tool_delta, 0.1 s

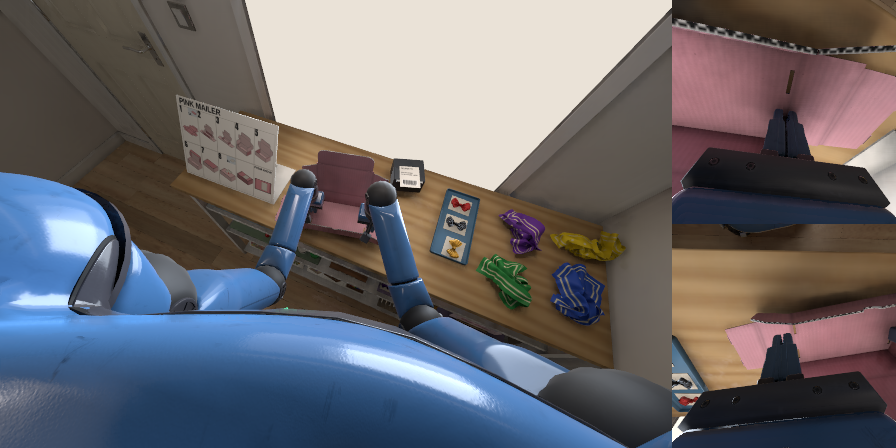R 118 735 378, 2 99 11, -98 -1 22, 2. L -87 807 496, 4 98 19, -98 0 21, 7. Camera 824, 0 88 47, 100 0 0

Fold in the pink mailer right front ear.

R520484500501505500498 L503500509500502500499
